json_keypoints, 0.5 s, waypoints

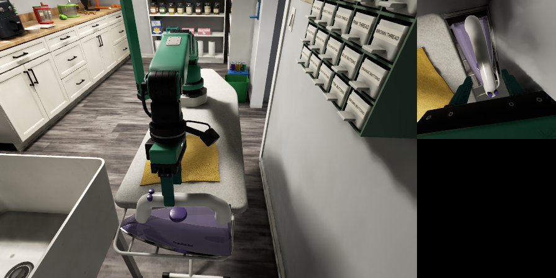R 540 -456 1015, 16 -14 -98, 68 -70 21, 65. Camera 840 -619 1389, -61 53 -59, 66 75 0
{"arm": {"points": [521.0, -439.7, 1132.2, 511.2, -426.0, 1005.9, 569.3, -486.0, 1023.8]}}

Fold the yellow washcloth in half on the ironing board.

{"arm": {"points": [429.8, -429.2, 1169.2, 419.7, -407.9, 1046.2, 457.0, -468.7, 1053.5]}}
